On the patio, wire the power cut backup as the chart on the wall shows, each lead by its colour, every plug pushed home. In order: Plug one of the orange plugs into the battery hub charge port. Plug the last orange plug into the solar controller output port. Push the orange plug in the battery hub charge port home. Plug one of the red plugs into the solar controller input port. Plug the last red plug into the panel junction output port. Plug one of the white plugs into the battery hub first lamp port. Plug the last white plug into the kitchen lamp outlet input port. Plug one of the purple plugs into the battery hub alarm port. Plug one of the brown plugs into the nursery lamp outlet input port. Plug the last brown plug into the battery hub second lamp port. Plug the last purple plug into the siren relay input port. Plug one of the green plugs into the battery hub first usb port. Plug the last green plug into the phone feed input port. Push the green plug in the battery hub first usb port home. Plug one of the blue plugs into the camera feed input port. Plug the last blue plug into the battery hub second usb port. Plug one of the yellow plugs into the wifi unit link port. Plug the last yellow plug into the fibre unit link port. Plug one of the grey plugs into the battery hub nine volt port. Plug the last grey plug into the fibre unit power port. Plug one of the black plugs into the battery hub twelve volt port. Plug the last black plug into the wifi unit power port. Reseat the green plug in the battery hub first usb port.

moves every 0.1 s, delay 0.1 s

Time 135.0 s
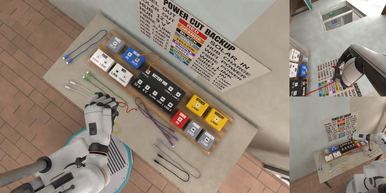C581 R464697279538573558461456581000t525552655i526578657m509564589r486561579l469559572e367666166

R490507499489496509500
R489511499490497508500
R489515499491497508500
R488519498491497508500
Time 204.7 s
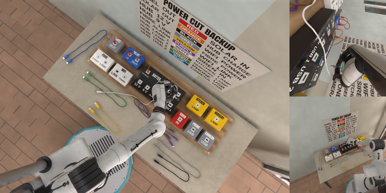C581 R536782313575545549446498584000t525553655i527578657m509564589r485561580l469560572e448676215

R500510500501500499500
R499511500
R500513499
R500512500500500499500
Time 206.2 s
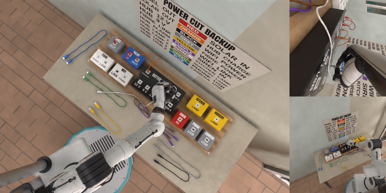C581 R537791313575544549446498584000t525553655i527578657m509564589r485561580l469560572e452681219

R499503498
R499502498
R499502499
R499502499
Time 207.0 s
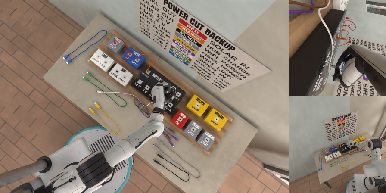C581 R536792313575544549446498584000t524553655i527578657m509564589r485561580l469560572e453681219

R499503500
hold
R499503499
R500500499
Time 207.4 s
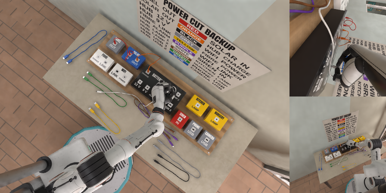C581 R536792313575544549446498584000t524553655i527578657m509564589r485561580l469560572e453682219

hold
hold
hold
R499501500
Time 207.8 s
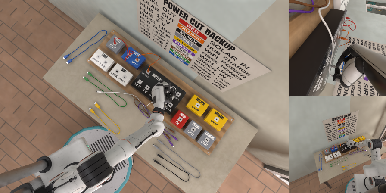C581 R537792313575544549446498584000t524553655i527578657m509564589r485561580l469560572e453681219

hold
Rt501510495i501490494
R500503499t501511495i501489494
R500504499t502511495
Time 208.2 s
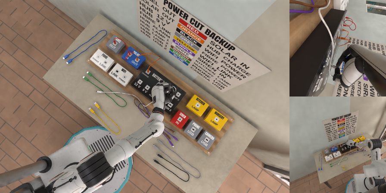C581 R536792313575544549446498584000t524553655i527578657m509564589r485561580l469560572e453681219

R500505499501500500500
hold
hold
hold
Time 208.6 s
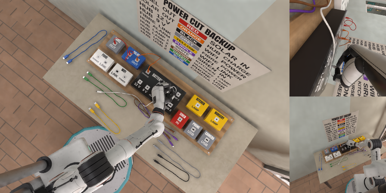C581 R537793313575543550446497584000t524553655i526578657m509564589r485561580l469560572e454682219

R499504499
hold
hold
R500504499
hold
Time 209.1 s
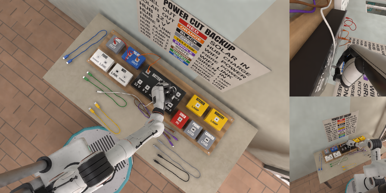C581 R536793313575543550446497584000t523553655i526578657m509564589r485561580l469560572e454682219

hold
R500501500
R500502499t502508496i502493496m500500503r500500502l501499502
R499504499t501502498i500500498m500495506r500498506l502496504
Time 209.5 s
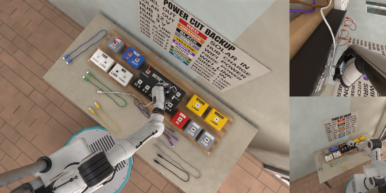C581 R537793313575543550446497584000t524553655i526577657m509564589r485561580l469560572e454682219

Rt501496500i499507500m500498513r500497511l501497509
Rt501495500i499508500m500499508r500498506l500498505
Rt501495501m500500505r500500503l500499503
Rm499500503r500500503l500500502
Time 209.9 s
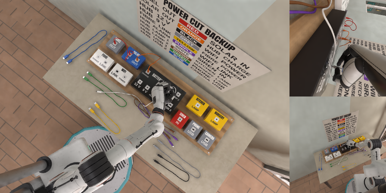C581 R536794313575543550446497584001t524550654i525584656m509561600r486558589l470556580e454682219

Rt500499500
Rm500500503r500500503l500500503
Ri500499500m500501503r500500502
Rl501500502
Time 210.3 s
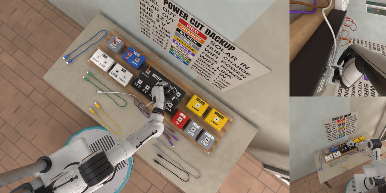C581 R536794313575543550446497584005t525547654i525586656m509561603r486558592l469556583e454682219

R501501500l501500501
hold
R501500500
R501500500
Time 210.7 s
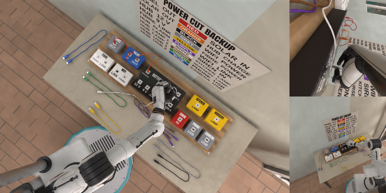C581 R537794313575543549446497584005t525547654i526586657m509562605r486558593l470556584e454683219

R502501500
hold
R501501500
hold
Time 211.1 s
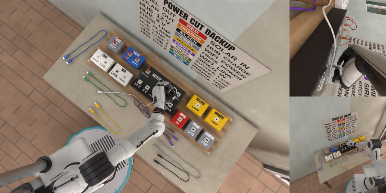C581 R537794313575543549446497584005t525547654i526586657m509562605r486557593l470556584e454683219

hold
R499501500
hold
Rt500503500i500497500
Rt500505500i500495500
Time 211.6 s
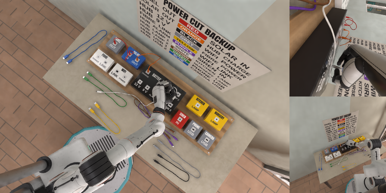C581 R537794313575543549446497584005t525547654i526586657m509562605r486557593l470556584e454683220

R500500499i500495500
Rt500498500i500495500
Ri500498500
Rt500505498i501494497m500500499r500500499l500500499
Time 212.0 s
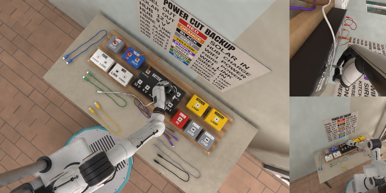C581 R538794313575543549446497584000t524551655i526581657m509562605r486557593l470556584e454683219

Rt501513495i502489494m500500496r500500496l500500496
Rt502518492i503485491m500500495l501500496
Rm500500495r500500496l501501496
Ri503486492m500500495r500500496l501501496
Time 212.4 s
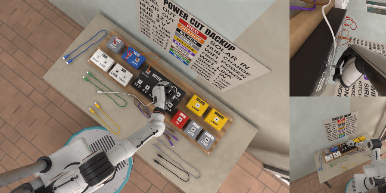C581 R538793313575543550446497584000t524553654i526578656m509562601r486557590l470556581e454683219

Rt502515493m500500496r500501496
Rm500500496r500501496l500501497
Ri502485492m500500496r500501496l500501497
Rt502515493m500500496r500501496l500501497
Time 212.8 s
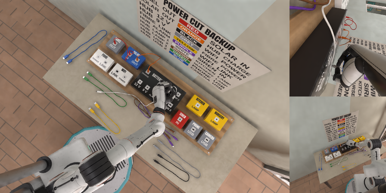C581 R538793313575543550446497584000t524553654i527578656m509562595r486558585l470557577e454683219

Rm500501496r500501496l500501497
hold
Rm500502498r499502498l500501499
hold
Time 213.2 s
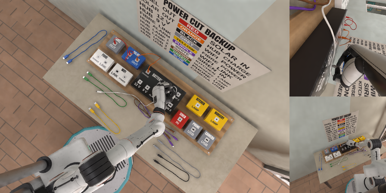C581 R538793313575543550446497584000t524553654i526578656m509563590r486559580l469559573e454683219

hold
R500502499
R500505499
R500507499
R499509498
R500510497
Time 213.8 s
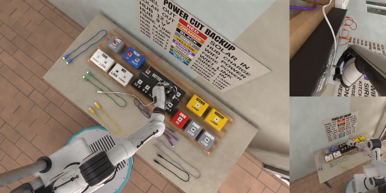C581 R538794313575543550446497584000t523553654i526578656m509564589r485560580l469559573e455683220

hold
R500509498
R500510498
hold
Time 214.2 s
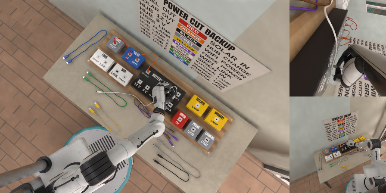C581 R537794313575543550446497584000t522554654i526578656m509564589r485560580l469559573e455684220

hold
R500510498
hold
R500510498
R500510498
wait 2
R500511498
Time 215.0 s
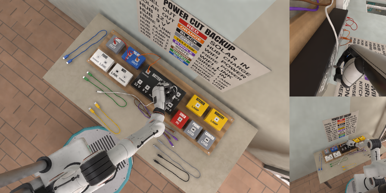C581 R537795313575543550446497584000t521554653i526579656m509564589r485560580l469559573e455684220

hold
R500512498
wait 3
R500512498
hold
hold
R499512498
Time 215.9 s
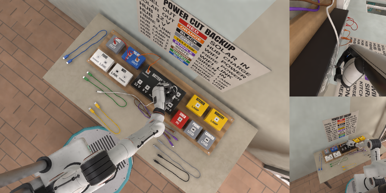C581 R537795313576542550446497584000t520554653i526579656m509564589r485560580l469559573e455684220

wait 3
R500510499
R499508499
R499507499
R499507499
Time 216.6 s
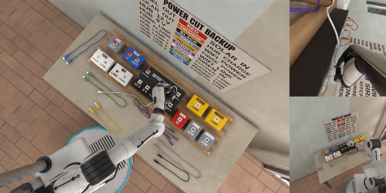C581 R537796313576543550446497584000t520554653i526579656m509564589r485560580l469559573e455684220

R498506499
hold
hold
hold
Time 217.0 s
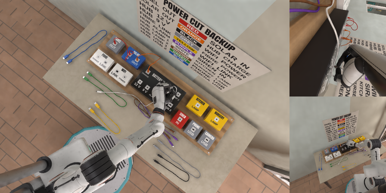C581 R537796313576543550446497584000t521554654i526579656m509564589r485560580l469559573e455684220

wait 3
R498507499
R497508499
hold
R497509498
hold
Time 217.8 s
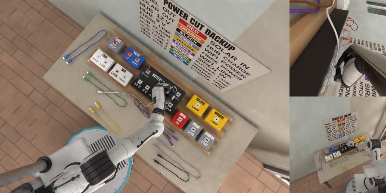C581 R537796313576543550446497584000t521554654i526579656m509564589r485560580l469559573e455684220

hold
hold
hold
R498507499
hold
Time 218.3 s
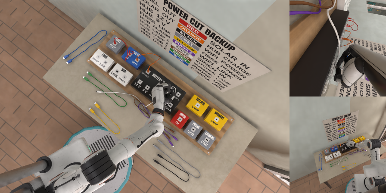C581 R537797313576543550446497584000t521554654i526578656m509564589r485560580l469559573e455684220

R498508499
hold
hold
R500501500500500500500t505513494i503487493m500500501
Rt504504497i501496496m500500503r500500504l501498503
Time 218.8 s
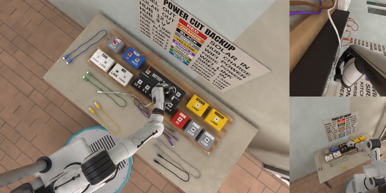C581 R537797313576543550446497584000t521554654i526578656m509564589r485560580l469559573e456684220

Rt503494501i499507499m500497511r500497511l501499506
Rt502490502i498511500m500499510r500499508l501498507
Rt502490502i498511501r500499504
Rt501492501i499505501m500502505r500500503l500499502
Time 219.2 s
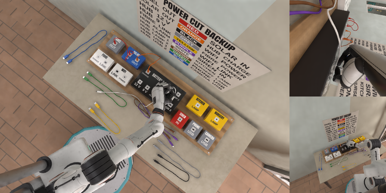C581 R537797313576543550446497584003t524549654i526584655m509562599r486558589l470557578e455684220

Rm500500503l500500502
Rm500500503r500500503l500500502
R499502499t500499500i500499500m500499502r500499502l500500502
R498503498t500500499r500499502l500500502
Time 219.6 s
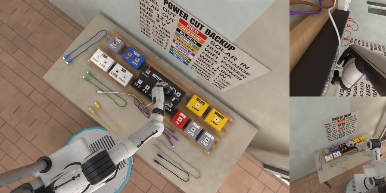C581 R537797313576543550446497584014t525541655i525590657m509563603r486558592l469557582e455684220

R497502497t500501499
R496499497t500502500l501499501
R495498497l501499501
R493498496t501502500
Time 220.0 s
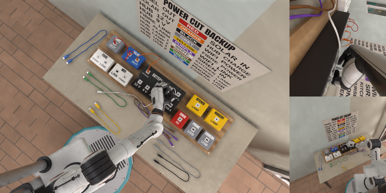C581 R536797312576543550446497584012t524542654i525589657m509562605r486557594l469556584e455684220

R491497494t500501500
R490496493t500501500
R490493493
R489491493
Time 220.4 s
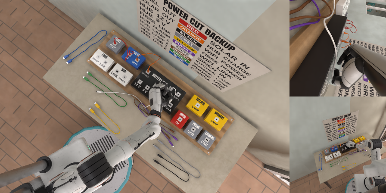C581 R532795310576543550446497584011t525544655i525589657m509562605r486557594l470555584e453681218

R491492495499500500500
R496497497
hold
hold
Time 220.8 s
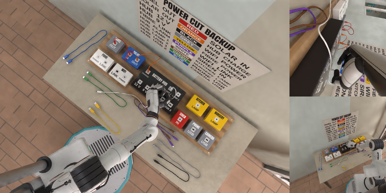C581 R529792308576543549446498584010t525544655i525589657m509562605r486557594l470555584e449677216

hold
R495498498501500501500i500499500
R491494495501501503500t500504498i500496498m500500499r500500498l500500499
R485489492501501505500t500501499i500499499m499500501r501500500l500500501
R480486490502501506500t500504499i500496499m500500498r500500498l500500498
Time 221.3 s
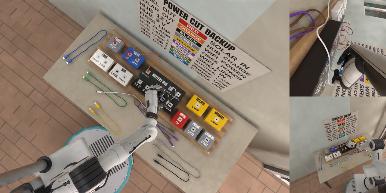C581 R527790307575544549447496585009t525545654i525588656m509562604r486557593l470555584e448676215

R474483487502502508500t500499501i500500501m500500501r500500501l500500501
R471482487502502510500t500503499i500497499m500500498r500500498l500500498
R468485491502501512500t500499501i500501501m500500502r500500501l500500501
R467492496502500514500t500499501r500500501
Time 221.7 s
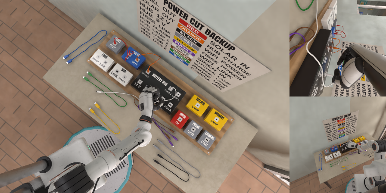C581 R516783302571551549450487586006t525547654i525586656m509562604r486557593l470555584e438668209

R464497500501500516500
R461500503501500517500
R462502505501500517500
R464502504500499517500
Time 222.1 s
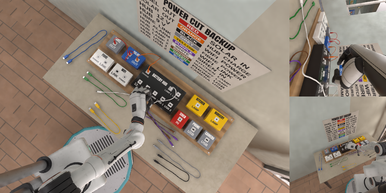C581 R500781301558565550455475586007t524546655i525587657m509561605r486557594l470555584e430664205

R463502505500499517500
R461503505499499517500
R462503505499499517500
R465504504498500516500
